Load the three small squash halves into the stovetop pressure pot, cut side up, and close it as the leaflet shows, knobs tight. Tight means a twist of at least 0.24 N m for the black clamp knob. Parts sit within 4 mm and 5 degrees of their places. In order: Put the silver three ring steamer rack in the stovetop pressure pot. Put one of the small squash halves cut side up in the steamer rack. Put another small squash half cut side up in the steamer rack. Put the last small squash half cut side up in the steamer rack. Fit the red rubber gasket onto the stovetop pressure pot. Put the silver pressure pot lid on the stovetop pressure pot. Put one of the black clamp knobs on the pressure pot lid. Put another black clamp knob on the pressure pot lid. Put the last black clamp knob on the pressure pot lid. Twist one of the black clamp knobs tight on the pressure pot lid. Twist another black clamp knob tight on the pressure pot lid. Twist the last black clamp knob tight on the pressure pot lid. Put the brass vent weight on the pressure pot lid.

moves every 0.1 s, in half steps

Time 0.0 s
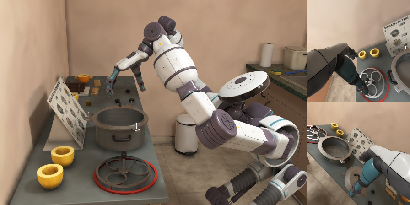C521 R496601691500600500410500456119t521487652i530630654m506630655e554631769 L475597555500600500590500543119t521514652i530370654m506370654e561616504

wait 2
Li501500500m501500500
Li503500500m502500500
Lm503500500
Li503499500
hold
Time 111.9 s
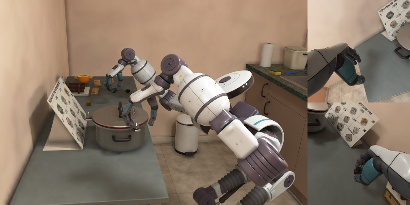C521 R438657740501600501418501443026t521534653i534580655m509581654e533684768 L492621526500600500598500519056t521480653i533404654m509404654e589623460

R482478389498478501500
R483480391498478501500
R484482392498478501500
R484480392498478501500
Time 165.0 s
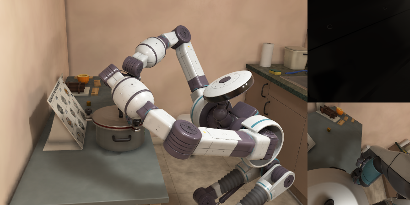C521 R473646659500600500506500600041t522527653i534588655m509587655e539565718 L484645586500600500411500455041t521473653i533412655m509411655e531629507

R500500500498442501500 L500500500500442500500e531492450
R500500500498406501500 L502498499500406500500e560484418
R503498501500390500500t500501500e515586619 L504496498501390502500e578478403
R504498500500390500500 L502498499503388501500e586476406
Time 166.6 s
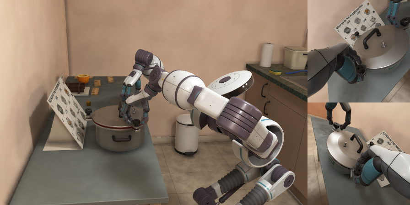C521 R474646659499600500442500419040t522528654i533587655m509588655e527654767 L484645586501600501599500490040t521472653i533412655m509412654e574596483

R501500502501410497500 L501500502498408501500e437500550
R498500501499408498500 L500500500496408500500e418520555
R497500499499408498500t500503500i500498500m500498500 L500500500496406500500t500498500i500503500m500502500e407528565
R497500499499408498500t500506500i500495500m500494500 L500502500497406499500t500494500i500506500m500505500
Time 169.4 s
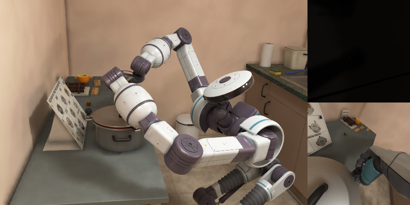C521 R473646659499600499484501599027t521533653i534579654m509581654e542570727 L485646585499600502423500437026t522467653i534421655m509419654e532641501

R501498502503572496500t501500500i500502500 L499500503497572499500i500499500m500499500e492412548
R501498502501532497500t501501500m500501500 L499498503497532499500t500501500m500499500
R500500500501508497500t501501499i500502500m500502500 L500498500497508499500i500499500m500499500
Rt501500499i500503500m500503500 L500500500t499502500i500498500m500497500
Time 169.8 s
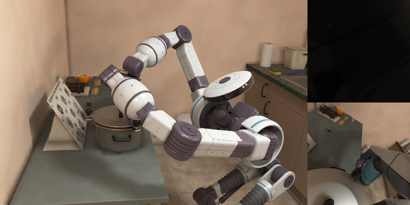C521 R473646659500600500508500600032t521530653i534581654m509582654e540565718 L484645586500600501410501456030t523469653i534419655m509418655e531630507

Rt501498499i500505500m500505500 Lt499505500i499493500m500494500
Ri500505501m500505500 Lt499505500
R502500499500500500500t501498500i500504501 Lt499502500i500496500
R502500499500498500500t500499501 L500500500500498500500
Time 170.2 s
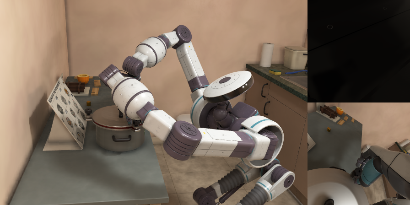C521 R474646659500600500507500600039t522528653i534587655m509588654e540565717 L484645586500600500410500456040t521473653i533412655m509412655e531630507

R500500500500468500500i500501500 L501500502498468501500e520490473
R500500500500424500500 L501500502498424501500t500499500
R503498501500396500500 L502498499500396500500e567482413
R504498500498388501500 L502498499503388501500
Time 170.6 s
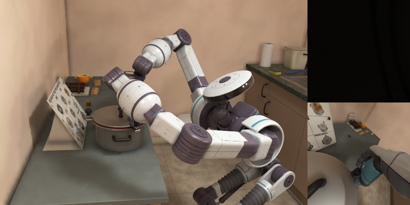C521 R474646659501600501453500588040t522528653i534587654m509588654e542572730 L484646586500600498447499415040t521472653i534412655m509412655e539627497

R502500499498392501500 L500496500504392503500e586468412
R499504503498398501500 L499500498504398503500
R499502503498404501500 L499498498505404502500e591454434
R500500500498408501500 L501500497505408502500
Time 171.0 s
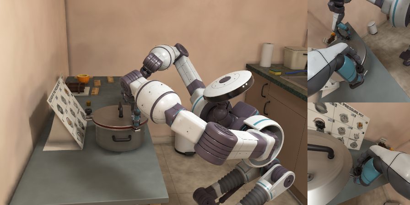C521 R474646659501600501406501534040t522528653i534587654m509588654e542598755 L484646586501600499517499401039t521472653i534412655m509412655e557619482

R500500500498410501500 L502498499504410503500e587426469
R498500501498416501500 L502498499503416501500
R498502501498422501500 L501496502501422502500e572412503
R498502501500426500500 L500500500502424504500e556426511
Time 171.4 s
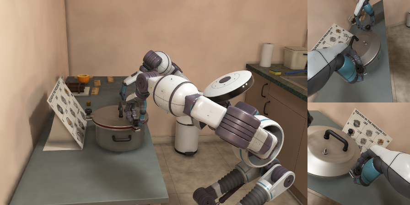C521 R474646659500600500402500481040t522528653i534587654m509588654e535631767 L484646586501600499565499424039t521472653i534412655m509412655e572603479

R498502501500428500500 L502500499502426504500e531458509
R499500498499426498500 L501500497501426502500e504486509
R499502498499426498500 L499500498498424501500e488488517
R500502500499420498500 L500500500498418501500e473486531
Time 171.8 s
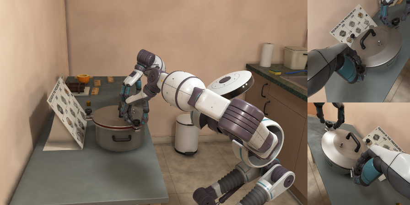C521 R474646659500600500431500428040t522528653i534587654m509588654e527653767 L484646585501600500597499476039t521472653i534412655m509412655e575597482

R499500503500412500500 L502500504498412501500e457488540
R498498501502408499500 L499500503498408501500e435504549
R499500498501408497500 L498500501496406502500e416520556
R499500498498410496500t500503500i500498500m500499500 L499502498496406502500t500497500i500503500m500503500e409526566
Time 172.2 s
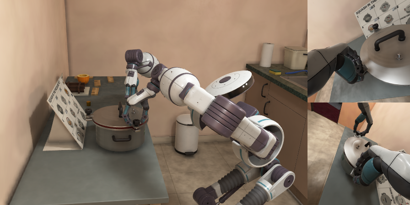C521 R474646659499600501491501400040t522528653i534587654m509588654e529645767 L484645586500600502591499541039t521472653i534412655m509412655e563598491

R498500501498410496500t500507500i500495500m500495500 L500500500496406500500t500494500i500507500m500506500
R498500501499410498500t500510500i500492500m500492500 L499500503497408499500t500491500i500510500m500509500
R500500500499434498500t499511500i500490500m500489500 L502498504496434500500t500500499i500506500m500511500
Rt499505500i500501500m500501500 Lt500502500i500507500m500502500
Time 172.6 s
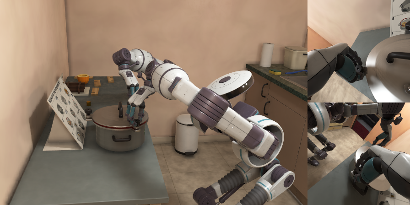C521 R473646659499600499541499409028t522534654i534583655m509582655e527627762 L484645586499600501559499581028t521467654i534420655m509418656e552595505

R501502497502520499500t500506498i499497499m500499499 L500502500497518499500t501493499i499504499m500504498
R500502500504560498500t501515495i498493497m499495497 L501502502499560498500t502482496i499507497m499505496
R503500501502584499500t503523492i498488496m499490496 L503500501499582498500t503475493i498511496m499510495e526544425
R502500499500592500500m499489496 L502500499500590500500t502476493i498512496m499512495
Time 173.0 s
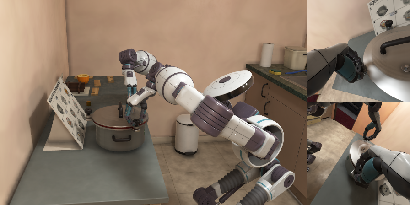C521 R473646660500600501501501400026t520536653i533583654m508582654e530636766 L484646586501600499586500550025t522465653i534421655m508419654e554600497

R502498499501594502500t504522493i499487497 L500498500501592502500i498513496e529566417
R501498497501596502500 L499498498503594501500
R499498498501598502500 L499498498503596501500e520584431
R500498500500596500500 L499498498504596498500
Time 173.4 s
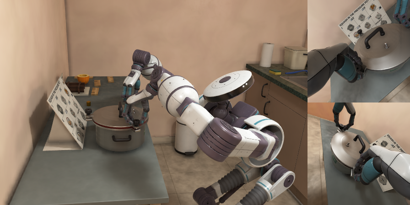C521 R474646659501600500437501423025t522536653i534582655m508580653e527654767 L484646586500600498599500484024t521466653i534422654m508420654e559615482

R500498500501596502500e522446505 L499498498504594498500e502584457
R500498500501594502500 L499500498504594500500
R500498500501592502500 L499498498503592501500
R498498501503590501500 L499498498502590499500
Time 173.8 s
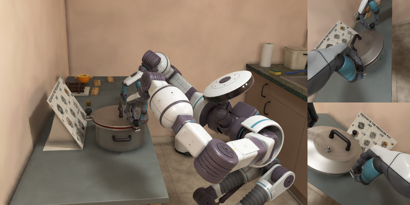C521 R474646659501600499402501479025t522535653i534581655m508579653e534637768 L485646586499600499567500425024t522466653i534422654m508420654e557632476

R498498501503590501500 L497498499501588497500e457562521
R498498501501590502500 L497498499501588497500
R498498501501590502500 L497498499501590497500
R496500502503594501500t502524493m500493498 L497498499501596497500e435536562
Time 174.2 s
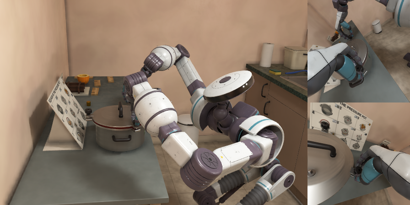C521 R474646659501600499407501536025t522535653i534581655m508579653e544600757 L485646586499600500516500401024t522465653i535422655m508420654e547645482

R496500502503600501500 L498498501499600498500
R496498502503606501500 L498500501499606498500e431508587
R495498503502608499500t502520494i498491497m500495498 L498500501496610497500t500482495i498510497m501509497e448462581
R495498504502608499500t501508498i499497499m500498499 L497498504496608497500t500493499i499504499m500503499e469414570
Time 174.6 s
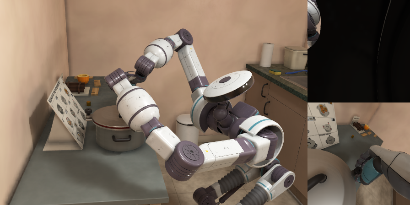C521 R474646659500600500465500594025t520534653i534580654m508579654e544572731 L485646585499600501436500423024t521465653i535422655m508420654e534646498

R495498504500604500500t501500500i500501500m500501500e470444401 L497498504497602499500t501500500i500499500m499500500e485392565
R497498504502572499500e468478442 L499498503497572499500t500501500m500499500e494414547
R497500504501532497500t502501500i500502500m500501500 L499498503497532499500i500499500m500499500
Rt502501500i500502500m500501500 L501498502497508499500t499500500
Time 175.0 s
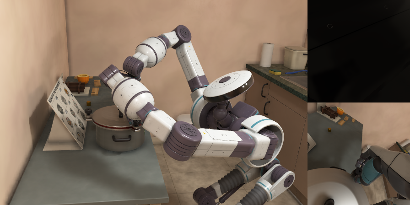C521 R473646659500600500507500600030t519530654i534582654m508580654e540565718 L484646586500600501410501456028t522467653i535419655m508418655e531630506

Rt502500499i500504500m500503500 Lt499502500i500498500m500497500
Rt503497499i500506500m500506500 Lt499506500i499492500m500493500
Rm500506500 Lt499506500m501493500
Lt500503500i499495500m501496500
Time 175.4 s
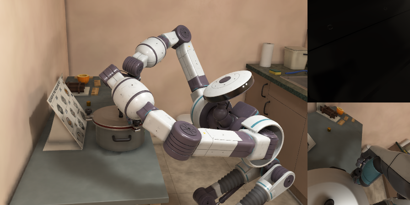C521 R473646659500600500507500600039t522527653i534587654m508586654e539565718 L484645586500600501410500456041t521473653i534412655m508412655e531630507

Rm501502501 Lm501500500
R500500500500486500500t499501500 L500500500500486500500t500499500
R500500500500446500500 L500502500500446500500e531488454
R500500500500408500500m500501500 L499500498498408501500
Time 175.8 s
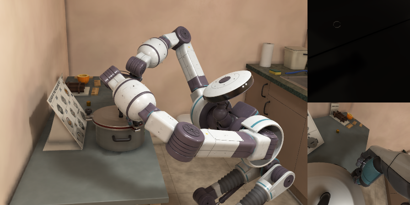C521 R473646659501600500482500598040t521528653i534588654m509587655e540567722 L484646586500600499424500435040t521472653i534412655m509412655e534629503

R503498501498392501500 L501496497500392500500e577478406
R504498500498390501500 L502498499503390501500
R503500501499394503500e508630627 L502498499503392501500e592466414
R500502500499396503500 L502500499504396503500e593456426
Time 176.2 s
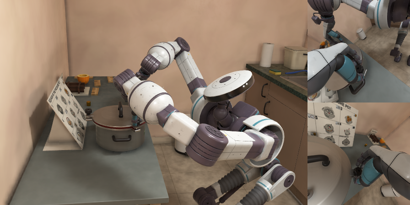C521 R474646659501600501418500557040t521528653i534588654m509588654e542587746 L484646586501600498493498400040t521472653i534412655m509412655e550623486

R500500500498402501500 L499498498504402503500e596442441
R501498502498406501500 L500496500504406503500
R501500502498412501500 L502498499504410503500e584424477
R498502501498420501500 L500498500504418503500
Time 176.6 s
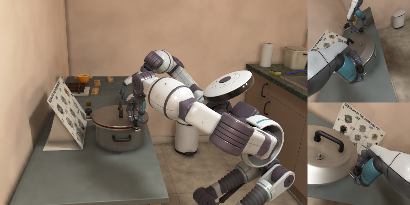C521 R474646660500600500400500493040t521528653i534588654m509588654e537622765 L484646586501600499556499417040t521472653i534412655m509412655e568608479

R497502499500424500500 L499498498502424504500
R499502498499426498500 L499500498502426504500e541444511
R500500500499426498500 L502500499499426503500e514472511
R498500501500426500500 L500500500499426503500e492488515
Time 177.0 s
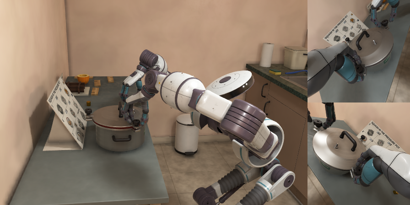C521 R474646659500600500419500442040t521528653i534588654m509588654e529648767 L484646586501600500591499458040t521472653i534412655m509412655e576597481

R498500501500422500500 L498500501499420503500e478488524
R500500500501416497500 L500500500498414501500e465486537
R501500502501410497500 L501500502498408501500e441498548
R501500502499408498500 L501500502498406501500e419516557
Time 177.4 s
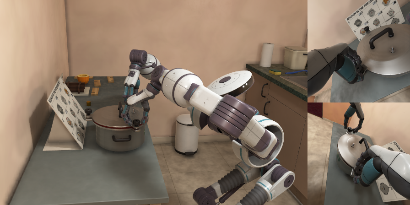C521 R474646660499600501469501405040t521528653i534588654m509588654e527652767 L484646586500600501598499520040t521472653i534412655m509412655e568596487

R498502501499408498500m500499500 L498500501498406501500t500498500i500503500m500501500e407528565
R497502499499408498500t500504500i500496500m500495500 L498500501496406500500t500495500i500506500m500505500e421506576
R497500499501408497500t500507500i500493500m500492500 L500500500496408500500t500491500i500509500m500508500
R500498500501426497500t500510500i500490500m500490500 L501498502496424500500t500489500m500510500
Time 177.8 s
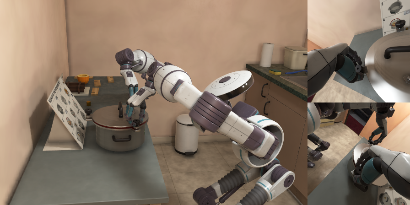C521 R473646660499600500534500406031t521533653i534584655m509584655e529631764 L484646586500600502565499576029t520468654i534419655m509418655e553598500

R501500497501460497500t500510500m500500499 L501500502496458500500t501500500i500507500m500505500
R500502500501504497500t500501499i499500499m500498498 L498502501497504499500t502496499i499504499m500502499
R501502502502550499500t501509497i499498498m500495497 L500502500497550499500t502486496i499507497m500505497e517518461
R500502500500580500500t502517494i498493497m499489496 L500502500499578498500t503476493i498511496m499509496
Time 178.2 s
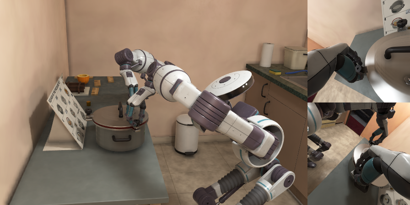C521 R474646659500600501522501402027t521536652i534582654m509584654e529629763 L484646586500600500574500567027t521467653i534420655m509420654e552597502

R500500500500590500500 L500500500500588500500t503474492i498512496m499510496e530552419
R500500500500592500500t502518495i498491498m499488497 L500500500501592502500i498513496
R500500500501594502500t502517495 L500498500503594501500m500510496e528572420
R500500500501596502500t502518495i499489498 L497498499502596499500i498514496
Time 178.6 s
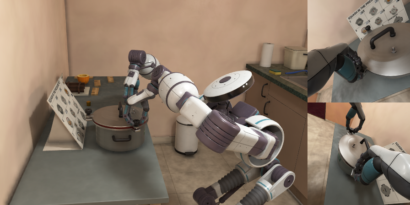C521 R474646659501600500456501410025t522536652i533582654m508582654e528651767 L485646586500600499600500507025t521466653i534420655m508421654e558610486

R500500500501596502500m500489496 L498498501502596499500t502476493
R498500501501596502500 L500498500504596500500e505584455
R498500501501594502500e536414510 L500498500504594500500
R499498503501592502500 L500498500504592498500
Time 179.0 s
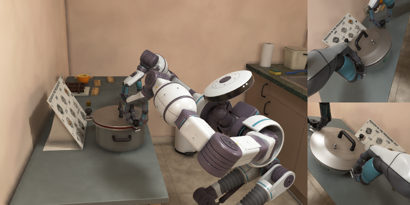C521 R474646659500600500409500460025t523536652i535580654m508580654e530646768 L485646586500600499581500442025t520466653i534420655m509421654e559626476

R499500503500590500500 L498498501502590499500
R499498503500588500500t500520494m500492497e553328468 L498498501502590499500
R499498503503588501500 L498498501501590497500
R499500503503588501500 L498498501501590497500
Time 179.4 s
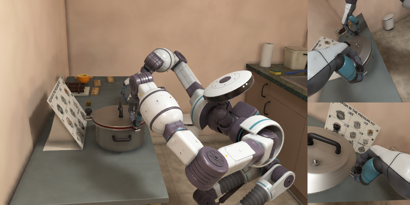C521 R474646659500600500403500523025t523535653i535580654m508580654e541612762 L484646586499600500528500404025t521466653i534420655m509421654e551641479

R499500503502592499500e518340409 L498498501499590498500e438538556
R497500504500596500500 L498498501499594498500
R497500504502600499500 L499498503499600498500e431514582
R497500504502606499500 L498500501497606499500e441480581
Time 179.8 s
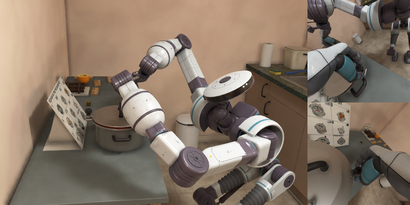C521 R474646659500600499434500575025t522535653i535579654m508579654e544581741 L484646586499600502469501405025t521466653i534420655m509421654e537649492

R499498503502608499500t500511497i499496499m500497499 L499500503496608500500t501488497i499507498m500505498e463430571
R500498504502606499500t501500500i500501500m500501500 L499498503496606500500t500501500i500501500m500501500e480394565
R500498504501588497500 L500498500496588497500i500499500m500499500e489402556
R501498502501548497500t501500500i500502500m500501500 L500498500496548497500t500501500e498442532
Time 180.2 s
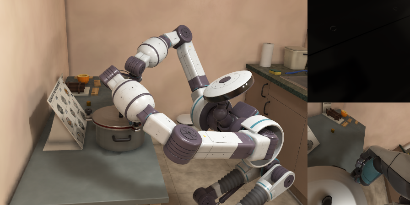C521 R474646659499600500505500600029t521531653i535580654m508580654e541565719 L484646586500600502411501455029t521468653i534418655m509420654e531633505

Ri500502500m500501500 Li500499500m500499500
R500500500499502498500t502502499i500502500m500502500 Lt500501500i500499500m500499500
Rt502499499i500505500m500506500 Lt500504500i500495500m500495500
R500502500t502498499i500506500 L500500500498500501500t500506500i499494500m500492500
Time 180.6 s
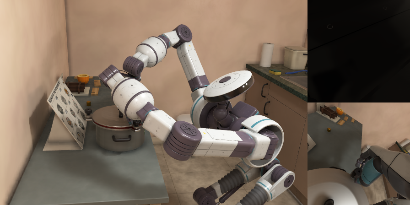C521 R474646659500600500507500600034t521529653i535584654m508584654e541564717 L484646586501600501410501456034t521470653i534415655m509417654e531630507

Rt501497500i499505500m501505500 Lt500504500
Rm501503501 L500500500t501501500i500498499m500497500
R499500498500496500500t499499501 L500500500500496500500
R500500500500464500500t499501501 L500500500500464500500e519492471
